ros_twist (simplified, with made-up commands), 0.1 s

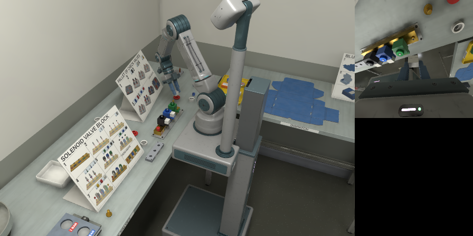R 347 -211 152, -48 15 -87, -29 -96 0, 25. Base. Camera -323 1230 1148, 33 -73 -60, -90 -43 1

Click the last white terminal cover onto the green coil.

twist: {linear: {x: -0.083, y: 0.112, z: -0.088}, angular: {x: 0.01, y: 0.00, z: 0.82}}
gripper: {position: 0.013}
cmd_vel: {linear: {x: 0.000, y: 0.000}, angular: {z: 0.00}}
